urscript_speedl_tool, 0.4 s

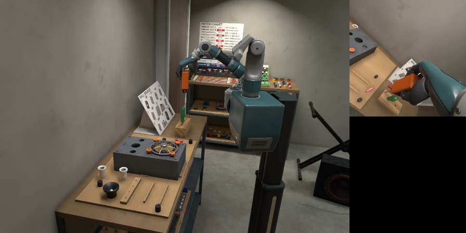R 71 417 1660, -2 100 8, -99 -2 11, 36, tips 13 21 124, 21 71 125, 4 73 126, -13 70 121, -28 69 109. Base. Camera 836, 1 37 93, 100 -2 0

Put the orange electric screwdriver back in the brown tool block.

speedl(in_tool([-0.190, 0.013, 0.020, 0.08, -0.03, 0.95]), a=5)
rq_move(199)
set_thumb([0.000, 0.000, 0.000])
set_index([0.000, 0.000, 0.000])
set_middle([0.000, 0.000, 0.000])
set_ring([0.000, 0.000, 0.000])
set_little([0.000, 0.000, 0.000])
set_base([0.000, 0.000, 0.000])
